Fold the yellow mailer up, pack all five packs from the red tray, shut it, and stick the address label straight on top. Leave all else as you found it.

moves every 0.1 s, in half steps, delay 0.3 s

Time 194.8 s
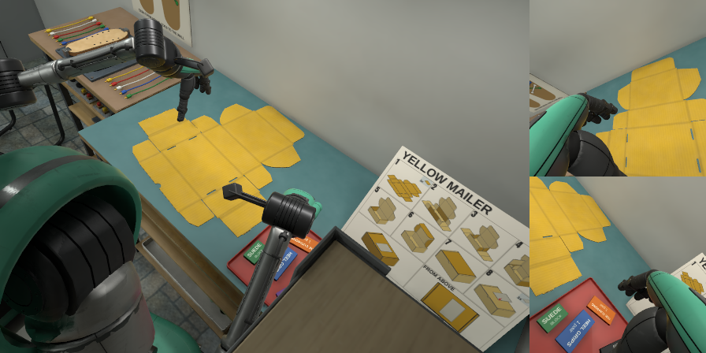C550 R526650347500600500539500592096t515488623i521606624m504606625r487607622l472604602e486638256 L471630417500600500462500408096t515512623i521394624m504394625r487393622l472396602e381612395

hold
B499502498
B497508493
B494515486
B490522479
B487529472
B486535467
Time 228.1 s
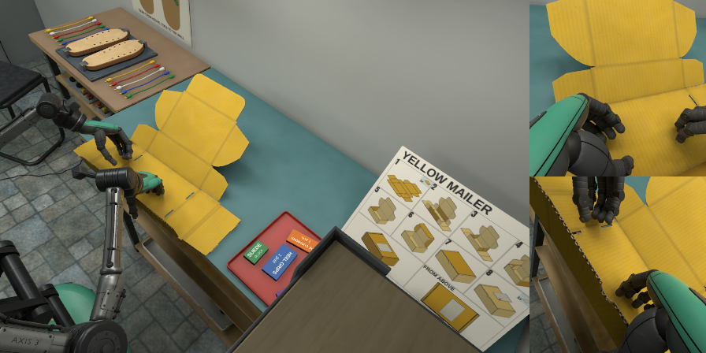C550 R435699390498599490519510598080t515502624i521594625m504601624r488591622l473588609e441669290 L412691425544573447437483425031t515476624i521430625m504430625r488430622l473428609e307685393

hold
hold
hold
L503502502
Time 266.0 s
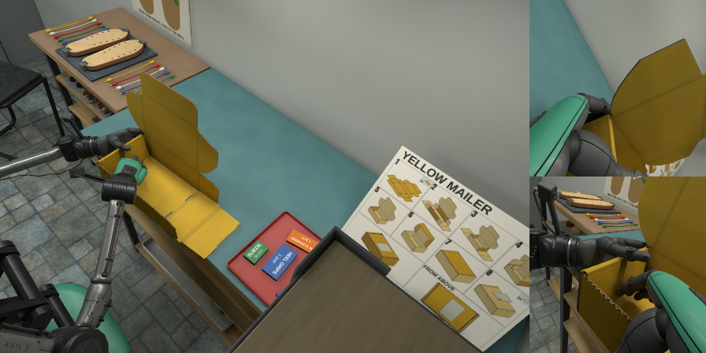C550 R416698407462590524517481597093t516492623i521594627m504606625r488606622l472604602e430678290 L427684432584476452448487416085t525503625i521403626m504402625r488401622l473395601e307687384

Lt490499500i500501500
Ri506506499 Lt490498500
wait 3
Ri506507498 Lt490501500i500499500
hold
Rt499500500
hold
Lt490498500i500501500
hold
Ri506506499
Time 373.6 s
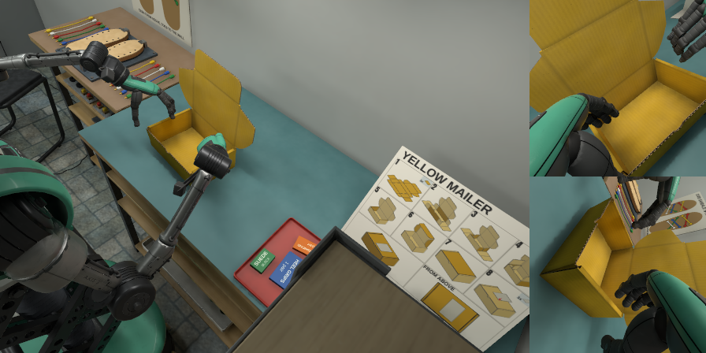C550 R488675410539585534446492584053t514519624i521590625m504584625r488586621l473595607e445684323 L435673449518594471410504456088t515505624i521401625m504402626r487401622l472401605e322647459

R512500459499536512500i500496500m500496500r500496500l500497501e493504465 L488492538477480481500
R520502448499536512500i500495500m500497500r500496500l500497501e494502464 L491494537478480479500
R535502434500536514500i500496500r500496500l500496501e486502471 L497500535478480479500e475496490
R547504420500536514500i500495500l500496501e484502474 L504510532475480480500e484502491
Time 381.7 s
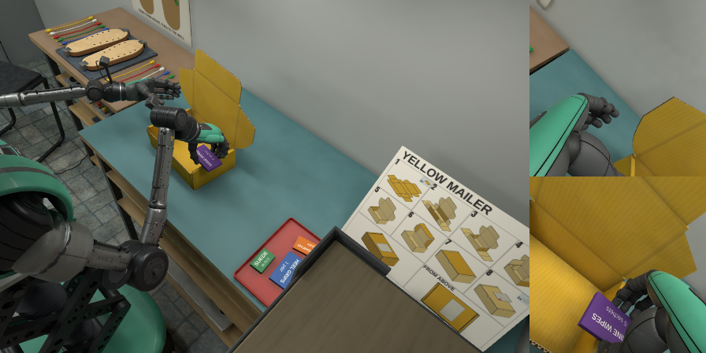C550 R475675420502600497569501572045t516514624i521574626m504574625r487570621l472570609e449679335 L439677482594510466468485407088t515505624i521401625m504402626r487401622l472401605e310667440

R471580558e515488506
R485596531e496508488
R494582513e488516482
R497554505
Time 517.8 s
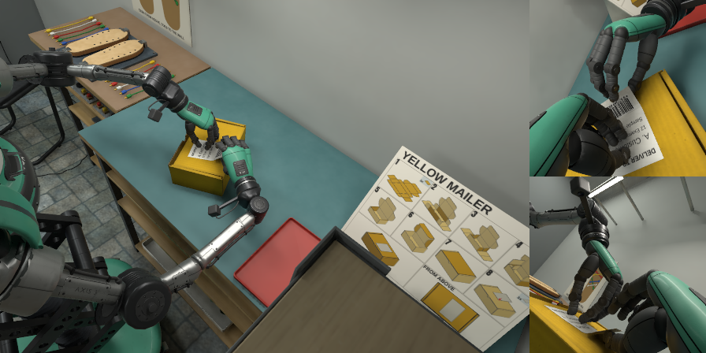C550 R487676422463547580482412543021t514526625i521562626m505562625r487563621l472564609e457669314 L472681433504600499400504508007t515462624i521440625m504442625r488440622l472438609e368648464

R519492465t500504499 L492528504t499506502
R529484449t501505499 Lt499506502
R539472435t500506499e515486454 L493528508t498506502
R545460418t499507498e518480445 Lt498506502i499501501
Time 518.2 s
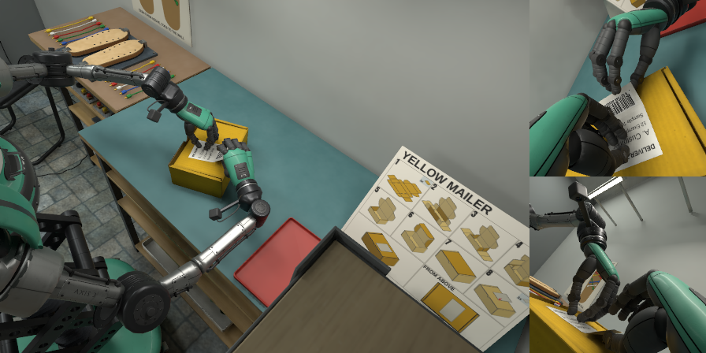C550 R488676419463547580482412543021t514526625i521562626m504562625r487563621l472565609e457670312 L472681432505600499400505508007t516463623i522440625m504441625r488440622l472438609e367648464

R544452416t499510498e516480444 Lt498504501
R530466443t499509498 Lt499500500
R511492483 Lt501498499
hold
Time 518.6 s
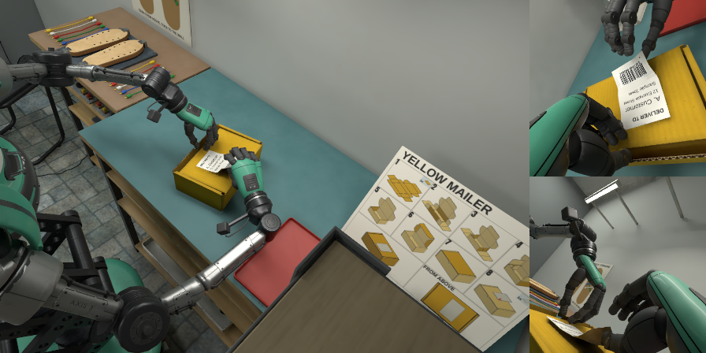C550 R495669405464546581482411543019t515528624i521562626m504562625r487563621l472565609e458668304 L472682432504600499400504508012t515468625i521441626m504440625r488440622l472438609e367648464

Rt500499500 Li500499500
hold
Rt500498500
Rt500497501 Li500499500
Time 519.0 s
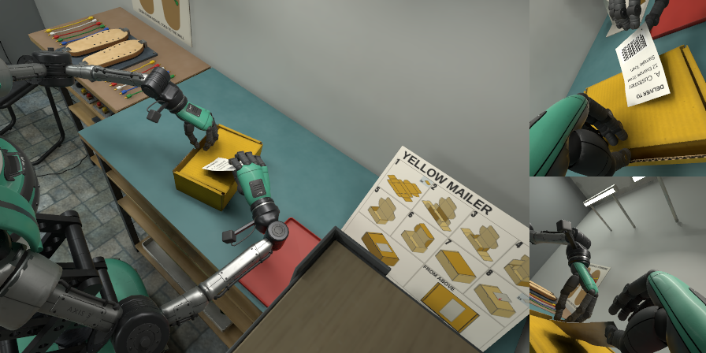C550 R497667400464547581482412543014t515533623i521562626m504562625r487563621l472565609e460666299 L472682432504600499400504508010t515466624i521441626m504440625r488440622l472438609e367648464

R502502505
Rt500497501
hold
hold
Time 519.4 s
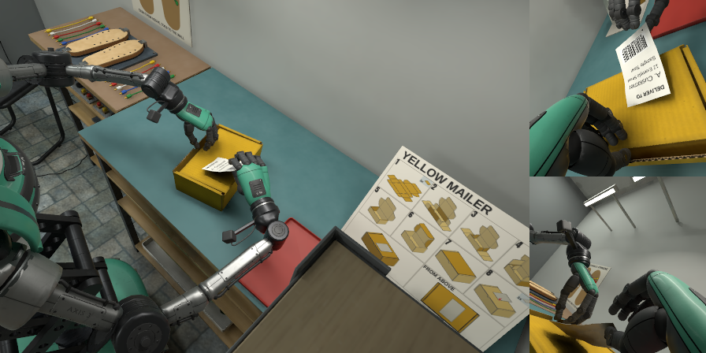C550 R497667400463547580482412543015t515531623i521562626m504562625r487563621l472565609e460666299 L472682432504600499400504508010t515466624i521441625m504440625r488440622l472438609e367648464

hold
L496504505502500505500i499499501
Rt501500500 L499486504501500503500
R499500504 L506470507501496498500
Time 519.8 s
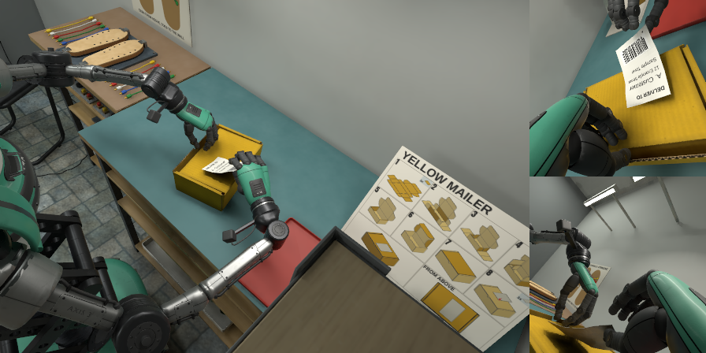C550 R498667400463547580482412543018t515529624i521562626m504562625r487563621l472565609e460666300 L472682432504600499400504508011t515466624i521441625m504440625r488440622l472438609e367648464

R496500505 L512458509499492497500
R492498505 L521464518500482500500i501501499
R491496507 L531472533500474500500
R492494510 L536474541500470500500
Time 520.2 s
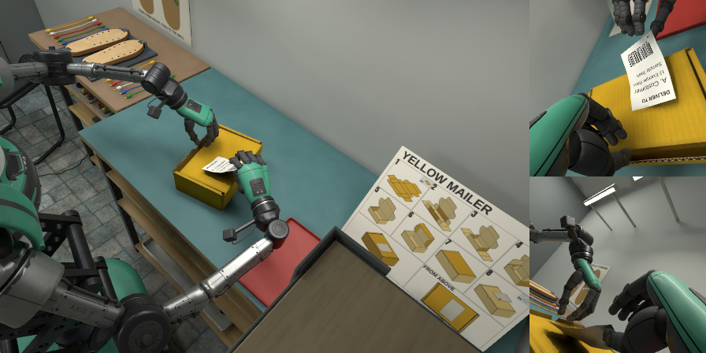C550 R498667401463547580482412543018t515529624i521562626m504562625r487563621l472565609e460666300 L472679433504600499400504507011t515466624i520439626m504440625r488440622l472438609e367647464

R494492511 L534474540501470503500
L521484525502482501500
L506494507
hold
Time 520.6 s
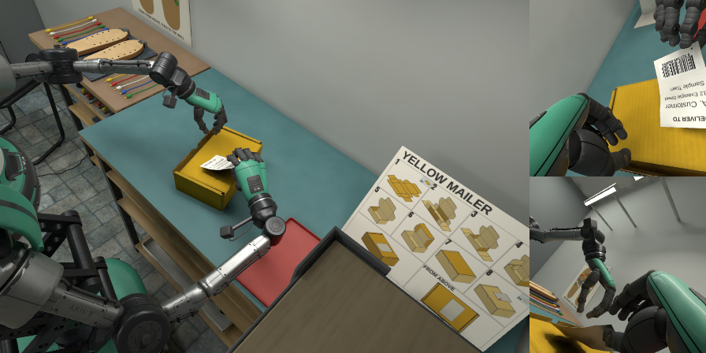C550 R496666402463547580482412543018t515529624i521562626m504562625r487563621l472565609e459666300 L479671440504600499401504487011t515466624i521441625m504440625r488440622l472438609e373645463

Rt499500500 L498500499500500500500
hold
hold
R498500499
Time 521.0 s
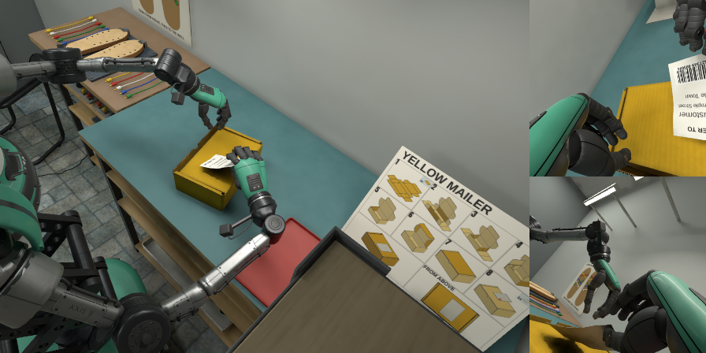C550 R496666403463547580482412543018t515529624i521562626m504562625r487563621l472565609e459666300 L480670442504600500402504482011t515466624i521441625m504440625r488440622l472438609e376644463

R497498497 L499500502
R499498497
L500500500
hold
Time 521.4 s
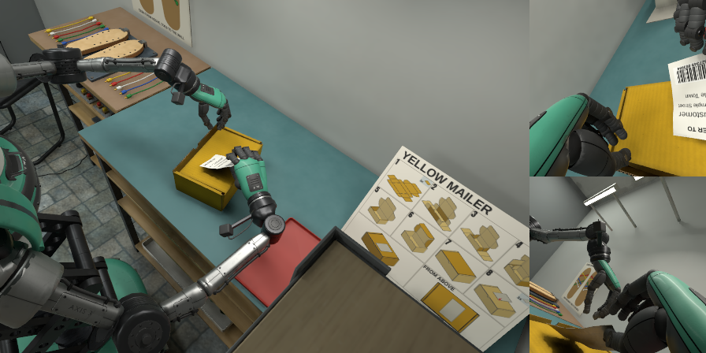C550 R495666403463547580482412543018t515529624i521562626m504562625r487563621l472565609e459667300 L480670442504600500402504482011t515466624i521441625m504440625r488440622l472438609e376644463

hold
Rt501500500
R493500506 L505498498500492500500t500506500i500494500m500494500r500494500l500494500
R483502517500498500500 L518498496500482500500t500512500i500488500m500488500r500488500l500488500
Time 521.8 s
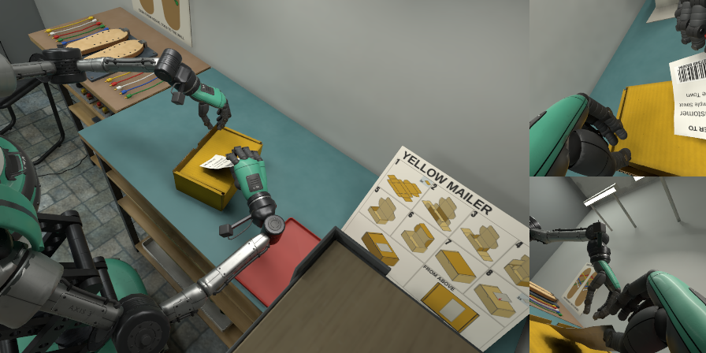C550 R495666403463547580482412543018t515529624i521562626m504562625r487563621l472565609e459667300 L480670443504600500402504482011t515466624i521441625m504440625r488440622l472438609e376644463

R476502525 L527496497500474500500t500516500i500484500m500487500r500484500l499485500
R473500528500498500500 L527496495502470501500t500515500i500485500m500486500l500485500
R479504522 L527496495502470501500t500510500m500490500r500490499l501491500
R492514505 L527496495500470500500l501495500
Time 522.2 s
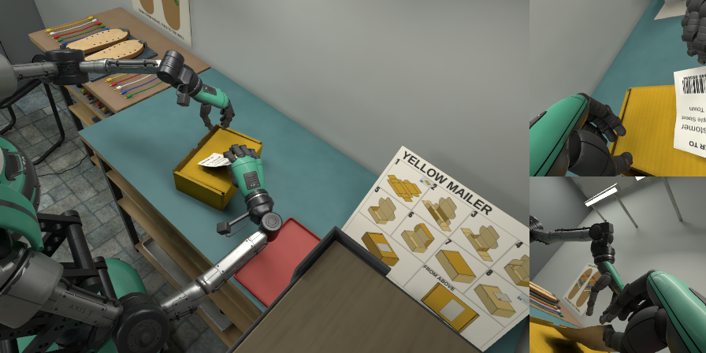C550 R494666404463547580481412543018t515529624i521562626m504562625r487563621l472565609e459667300 L482670442504600500403504476021t515471624i521435625m504435625r488434622l472432609e378644462

R504524495 L525496496500474500500r500497500
R508526490t499500500 L521498495500478500500e530488483
R510526491 L514496497502486501500
R511526493 L504496499502494501500
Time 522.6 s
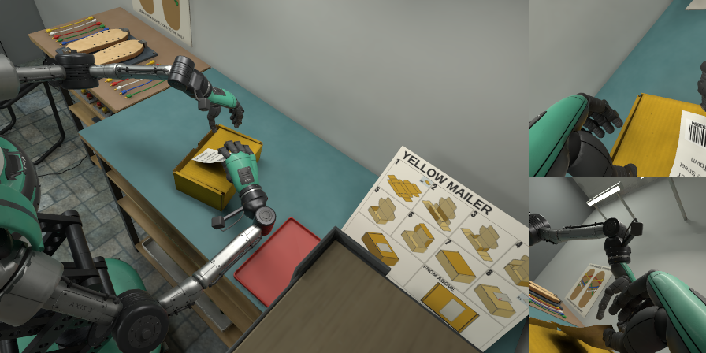C550 R490668408462547580481412543018t515529624i521562626m504562625r487563621l472565609e458668302 L489669441503600501412503453051t515486624i521420625m504420625r488420621l473417610e386643457

R508526496 L500500500500498500500
R507522498
R505516498e506496502
hold
